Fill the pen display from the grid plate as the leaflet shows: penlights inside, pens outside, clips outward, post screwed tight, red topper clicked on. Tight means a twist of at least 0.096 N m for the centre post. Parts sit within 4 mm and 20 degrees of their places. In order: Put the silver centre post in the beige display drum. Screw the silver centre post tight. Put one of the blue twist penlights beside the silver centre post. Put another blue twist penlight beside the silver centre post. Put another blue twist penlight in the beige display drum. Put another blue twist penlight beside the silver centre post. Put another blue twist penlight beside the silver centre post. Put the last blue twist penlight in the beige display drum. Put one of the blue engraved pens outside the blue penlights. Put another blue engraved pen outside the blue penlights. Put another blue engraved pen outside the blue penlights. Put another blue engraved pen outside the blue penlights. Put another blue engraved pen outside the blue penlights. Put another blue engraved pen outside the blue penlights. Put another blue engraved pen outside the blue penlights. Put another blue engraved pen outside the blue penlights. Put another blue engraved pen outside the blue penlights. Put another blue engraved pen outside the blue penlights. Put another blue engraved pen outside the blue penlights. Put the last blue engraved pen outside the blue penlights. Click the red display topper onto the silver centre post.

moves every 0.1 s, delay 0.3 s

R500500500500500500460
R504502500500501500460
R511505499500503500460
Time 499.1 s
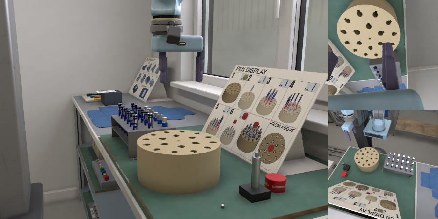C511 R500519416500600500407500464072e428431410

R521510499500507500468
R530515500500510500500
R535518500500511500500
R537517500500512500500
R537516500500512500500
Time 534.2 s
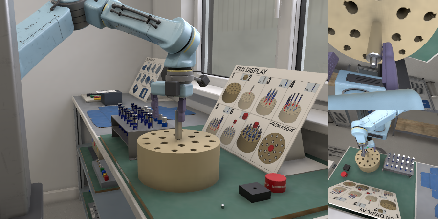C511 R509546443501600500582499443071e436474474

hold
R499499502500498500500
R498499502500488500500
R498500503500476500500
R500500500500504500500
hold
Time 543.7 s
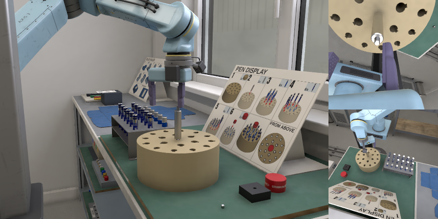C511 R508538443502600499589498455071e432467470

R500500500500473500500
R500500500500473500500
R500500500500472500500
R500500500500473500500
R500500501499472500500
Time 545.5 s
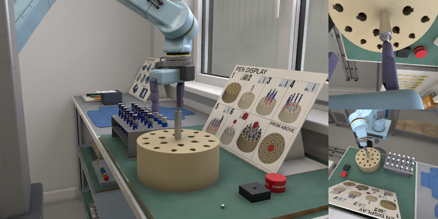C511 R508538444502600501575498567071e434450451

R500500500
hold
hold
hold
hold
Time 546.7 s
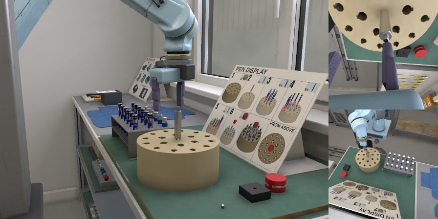C511 R508537444502600501575498567061e435448448

R502510505
R500513502500500501500
R500514500
R501515499
R499515499
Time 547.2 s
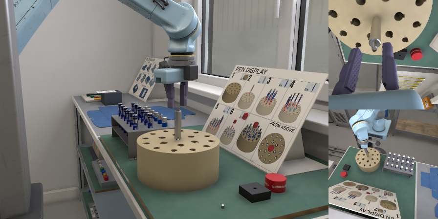C511 R510538448501600501575499567032e437451451

R498514499499500500500
R498510499
R499507499
hold
R499501499500500501500
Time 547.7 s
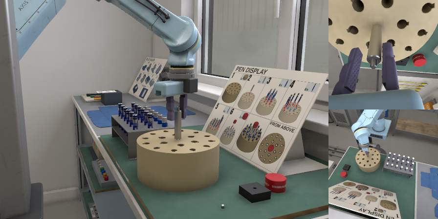C511 R510546448500600500575500566032e440454453

hold
hold
hold
hold
hold
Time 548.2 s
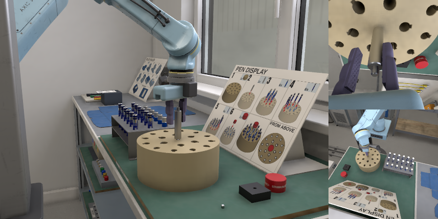C511 R510548447499600500575501567032e440455453

hold
hold
R500500500500500500483
R500500500500500499500
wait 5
R500500500500504500500
R501500500500512500500
R501500499500518500500
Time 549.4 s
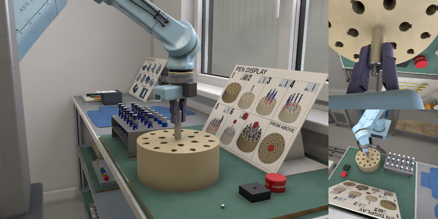C511 R510548447500600500575500567017e440455453

R501500499501520500500
R501500499501519500500
R501500499500520500500
R501500499500519500500
R501500499500519500500
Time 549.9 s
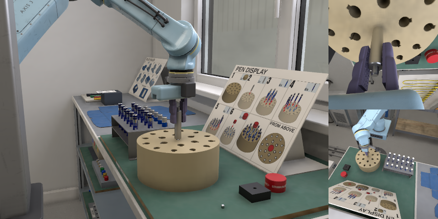C511 R510548447500600500588500548017e439457456

R500500499500520500500
R500500499500519500500
R500500499500519500500
R500500499500520500500
R500500499500520500500
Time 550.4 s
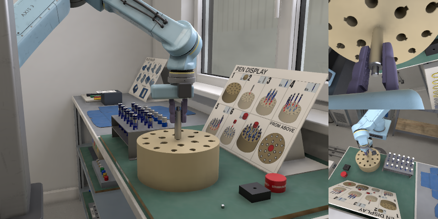C511 R510548446500600500599500512017e439460461

R500500499500519500500
R500500499500516500500
R500500499500511500500
R500500500500508500500
R500500500500507500500
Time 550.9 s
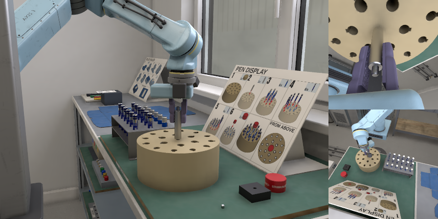C511 R510548445500600500597500475017e438464465

R500500500500506500500
R500500500500506500500
R500500500500509500500
R500500499500515500500
R500500499500518500500
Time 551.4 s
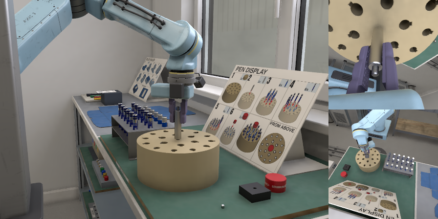C511 R510548445500600500591500460017e437466467

R499500499500519500500
R499500499500519500500
R499499499500520500500
R499499499500520500500
R499499499500520500500
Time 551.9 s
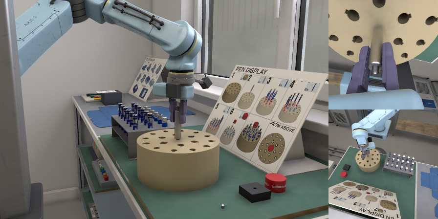C511 R509548445500600500577500436017e437470470

R499499499500519500500
R499499499500519500500
R499499500500516500500
R500499500500511500500
R500499500500508500500
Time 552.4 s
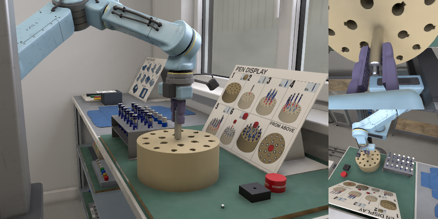C511 R509548444500600500548500412017e436475474

R500499500500507500500
R500499500500506500500
R500499500500506500500
R500499500500505500500
hold
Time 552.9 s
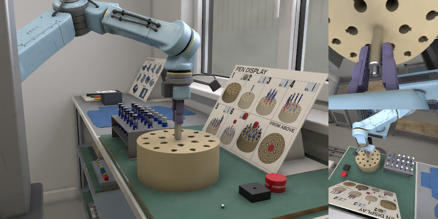C511 R508548444500600500528500404017e436479476

hold
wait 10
R500499500500500500508
hold
hold
hold
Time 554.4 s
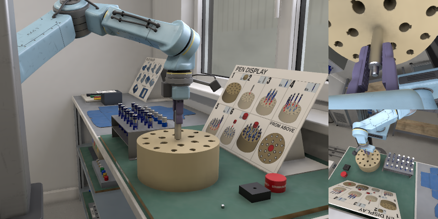C511 R508548444500600500522500402017e436480477

R500501500
R501501499
R501501497
R501500497500493500500
R501500499500485500500
R502500501500476500500
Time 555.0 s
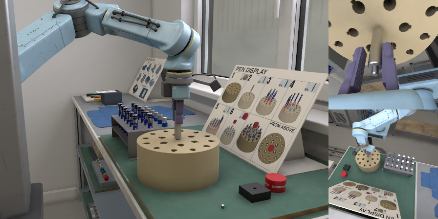C511 R508548444500600500522500402025e436480477

R503500502500467500500
R503499502500462500500
R503499503500461500500
R503499503500462500500
R502499504500462500500
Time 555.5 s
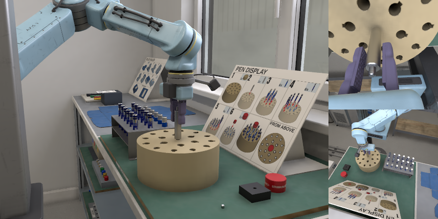C511 R509548443500600500554500416025e437474473

R501500504500463500500
R501500504500462500500
R501500504500462500500
R500500504500462500500
R499500504500462500500
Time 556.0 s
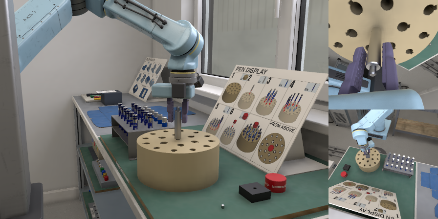C511 R511548445500600500597500474025e438464464

R499500504500462500500
R498500503500462500500
R498499503500462500500
R497499503500462500500
R497500503500461500500
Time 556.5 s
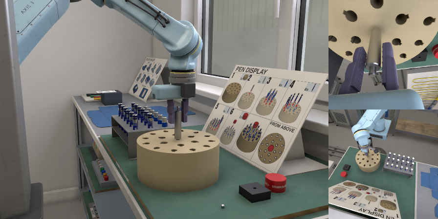C511 R511548447500600500589500545025e440456455

R496500502500462500500
R496500501500461500500
R496500500500462500500
R496500500500463500500
R496500500500462500500
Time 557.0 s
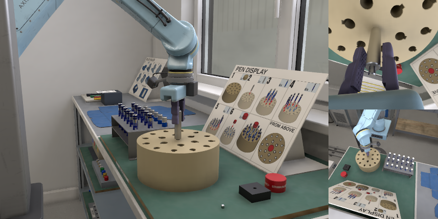C511 R509548449500600501536499593025e442451446

R496500499500462499500
R496500498500461499500
R496500498500462500500
R497500498499462500500
R498499497500462500500
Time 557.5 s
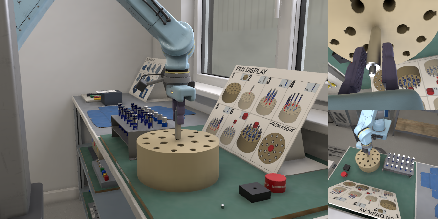C511 R507548449500600500464500593025e444447438

R498499497500462500500
R498500496500462500500
R498500496500461500500
R499500495500463500500
R500500496500468500500
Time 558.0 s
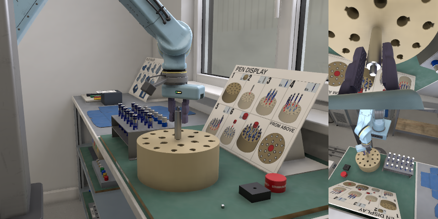C511 R505548447500600500411500546025e446444430

R500500498500477500500
R501500499500487500500
R502500500500495500500
R502500501
R502500501
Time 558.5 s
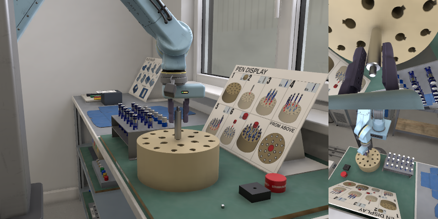C511 R505548446500600500401500486025e448443424

R501500500
hold
hold
R501500500500500500489
hold
hold
